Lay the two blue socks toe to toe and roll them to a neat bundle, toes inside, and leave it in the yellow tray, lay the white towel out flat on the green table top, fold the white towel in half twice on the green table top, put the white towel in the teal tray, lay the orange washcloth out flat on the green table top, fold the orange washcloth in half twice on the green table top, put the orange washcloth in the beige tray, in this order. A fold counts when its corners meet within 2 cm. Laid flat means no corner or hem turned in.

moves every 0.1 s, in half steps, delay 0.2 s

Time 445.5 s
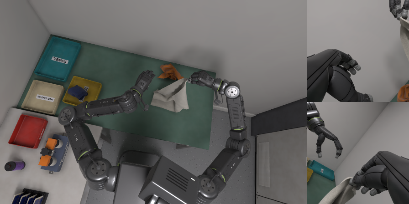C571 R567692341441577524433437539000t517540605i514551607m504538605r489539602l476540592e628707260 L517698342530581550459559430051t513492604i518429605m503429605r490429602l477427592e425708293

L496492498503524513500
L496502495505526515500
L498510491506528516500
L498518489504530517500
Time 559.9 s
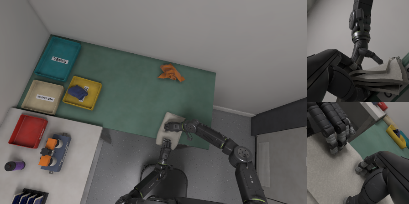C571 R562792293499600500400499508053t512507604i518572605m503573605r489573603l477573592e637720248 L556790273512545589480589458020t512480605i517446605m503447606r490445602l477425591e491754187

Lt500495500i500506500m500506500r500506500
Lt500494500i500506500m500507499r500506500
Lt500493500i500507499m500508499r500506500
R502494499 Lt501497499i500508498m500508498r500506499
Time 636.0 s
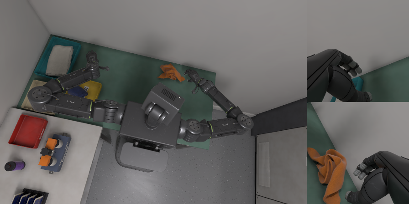C571 R589772386481593532454463580034t513516604i518562605m504563605r489564603l477565592e646721292 L435751402491593536519537409040t513489605i517437605m504435605r489436602l477433592e393696312

R504534507504500502500 L598498513504548499500t500490499i500503500m500503500
R504534507 L598498513503548497500t500499500i500499500m500500501
R500536506 L597498514503548497500i500498500
R500536506504500502500 L597496512503548497500
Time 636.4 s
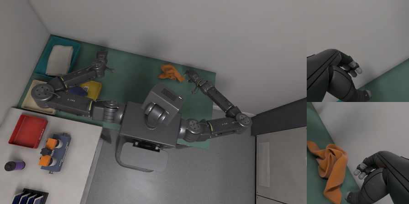C571 R591777388481592534454461580035t513515604i518563605m503563605r489564603l477565592e646723293 L452751404501592539495539408034t513484604i518439605m503437605r489437602l477434592e393702317

R497536503 L594498509503548497500m500499500
R494536502 L595498506504548499500
R493536501503500500500 L593500504506548498500
R496526501 L592500506506546498500e523552551
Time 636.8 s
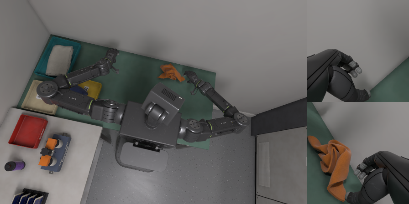C571 R591783389480591535454459579035t513515604i518563605m503563605r489564603l477565592e645727295 L468751406512592538471540413035t513484604i518437605m504437606r489437602l477434592e394710325

L586500505503544497500
L562500502502532499500
L537500500502520499500
L514498498
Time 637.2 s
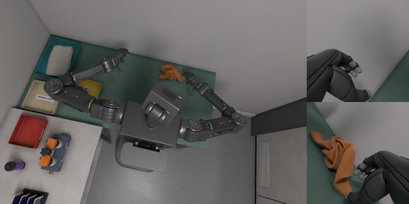C571 R590788390479591536454458578035t513515604i518563605m503563605r489564603l477565592e644730295 L483751407522591536451542424035t513484605i518437605m504437606r489437602l477434592e397719333

hold
hold
hold
R502494496500502503500 L538514489494496502500
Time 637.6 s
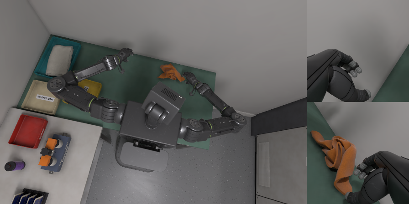C571 R590788390479591536454458578035t513515604i518563605m503563605r489564603l477565592e644730295 L487751407525590534444543429035t513484605i518437605m504437606r489437602l477434592e399721335

R502488493 L577528482490492506500
R505486490 L605534475487490509500e576586588
R508484491498502501500 L613534474485488510500
R509484489498502501500 L613534474484488512500
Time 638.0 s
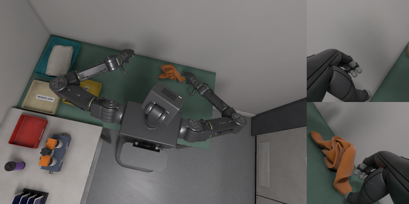C571 R590787389479591537455458579035t513515604i518563605m503563605r489564603l477565592e644730295 L492753406524592532445540427035t513484605i518437605m504437606r489437602l477434592e402726339

R509482489500504503500 L607534474484488512500
R508482488 L601536476484488512500
R506482489500502503500 L594538480485490510500e606538568
R506480489498502501500 L587540481484490509500e596512563
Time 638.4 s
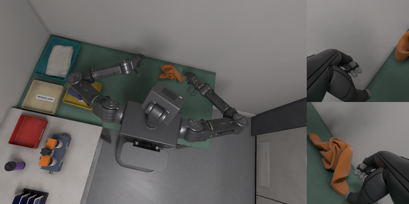C571 R592785388479591536456458580035t513515604i518563605m503563605r489564603l477565592e645728293 L509759402517595525448530420035t513484605i518437605m504437606r489437602l477434592e417739353

R506480489497502503500 L578540483484490509500e586490560
R506480489 L569540485482488510500e579472558
R508482488500502503500 L562540486484488512500e574458555
R508480488500502503500 L553540488485488510500e567456548
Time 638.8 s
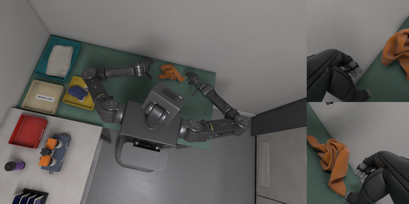C571 R593782387478591536458458580035t513515604i518563605m503563605r489564603l477565592e645726291 L524766399510598517452520415035t513484605i518437605m504437606r489437602l477434592e433743363

R508482488500504503500 L547540491487490509500e561462537
R506482489 L542540493487490506500e557474530
R506482489498502501500 L539540493487492506500e554482522
R506482489498502501500 L536540493485490505500e553490518
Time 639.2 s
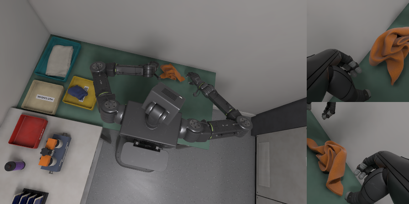C571 R595779385477591536460458581035t513515604i518563605m503563605r489564603l477565592e646723289 L533773397503600509456509411035t513484605i518437605m504437606r489437602l477434592e444737371

R506482489498502501500 L533540493485490505500e551488517
R506482489498502501500 L528542492484490506500e547486515
R505482488500502503500 L522540495487492506500e540482513
R502486490500502503500 L512528495
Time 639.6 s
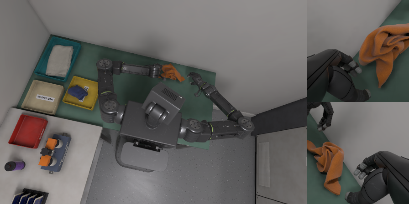C571 R596777384477591535461458582035t513515604i518563605m503563605r489564603l477565592e647721286 L539780396500600501461500408035t513484605i518437605m504437606r489437602l477434592e453735375

hold
L500506497
L499502498
hold
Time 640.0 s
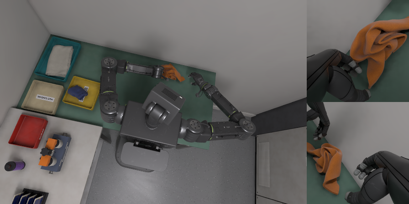C571 R597775382476590535463458583035t513515604i518563605m503563605r489564603l477565592e647720284 L542785395497600495464494407035t513484605i518437605m504437606r489437602l477434592e458733376

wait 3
R496498498 L496498498
L494498500
R494498500
hold
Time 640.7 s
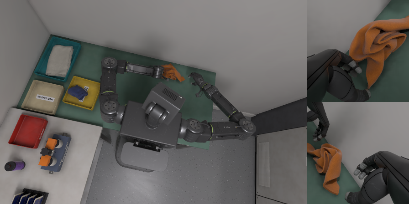C571 R597775382476590535463458583035t513515604i518563605m503563605r489564603l477565592e647720284 L542785395497600495464494407035t513484605i518437605m504437606r489437602l477434592e458733376

hold
hold
L494514500500498500500e503492503
L492530499e503488503
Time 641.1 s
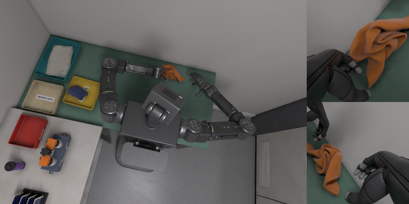C571 R597775382476590535463458583035t513515604i518563605m503563605r489564603l477565592e647720285 L542785395497600495464494407035t513484605i518437605m504437606r489437602l477434592e458733376

L492538499e503488503
L492536499502498499500e503492503
L493530498
L495522497502498499500e505494503
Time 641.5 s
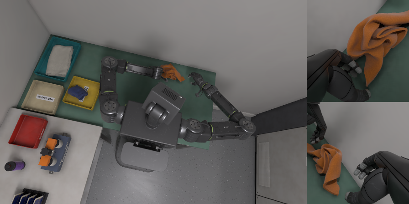C571 R597775382476590535463458583035t513515604i518563605m503563605r489564603l477565592e647720285 L541790395497600495465494406035t513484605i518437605m504437606r489437602l477434592e458731376

L496514498
L499506498
L502504499e510492502
L504502499
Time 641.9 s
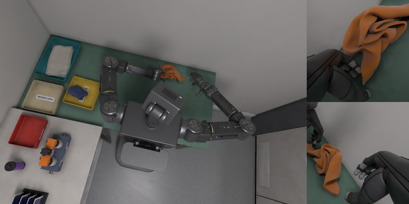C571 R597775382476590535463458583035t513515604i518563605m503563605r489564603l477565592e647720285 L541793395498600495466495406035t513484605i518437605m504437606r489437602l477434592e458730377

hold
hold
hold
hold
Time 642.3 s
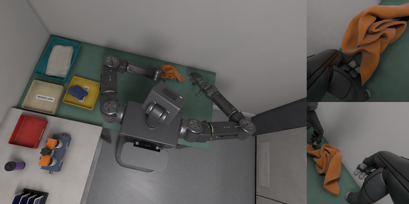C571 R597775382476590535463458583035t513515604i518563605m503563605r489564603l477565592e647720285 L541794395498600495466495406035t513484605i518437605m504437606r489437602l477434592e460730377

L500498497t500497500i500502500m500503500r500503500l500501500
L503498497t500495500i500504500m500506500r500505500l500504500
L506500498i500504500r500505500
Lt500495500i500504500m500506500r500505500l500504500e510496502
Lt500496500i500504500m500506500r500505500l500504500
Lt500496500i500504500m500506500r500505500l500504500
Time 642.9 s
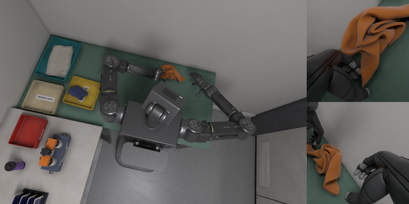C571 R597775382476590535463458583035t513515604i518563605m503563605r489564603l477565592e647720285 L542794395498600495466495406027t513480605i517440605m504441606r489441602l477438592e460730377

L499498498t500496500i500504500m500506500r500505500l500505500
Lt500496500i500504500m500506500r500505500l500505500
Lt500496500i500504500m500506500r500505500l500506500
L500500500t499495500i500505500m500506499r500505500l500506500
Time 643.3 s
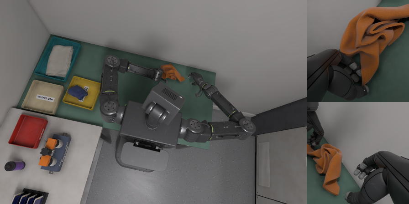C571 R597775382476590535463458583035t513515604i518563605m503563605r489564603l477565592e647720285 L543794395498600495466495406017t513476605i517445605m504448606r489447602l477442592e461729377

Lt499495500i500505500m500506499r500505500l500506500
L499500498t500495500i500505500m500506500r500505500l500506500
Lt500495500i500505500r500505500l501506500
Lt500494500i500505500m500505500r500505500l501506500
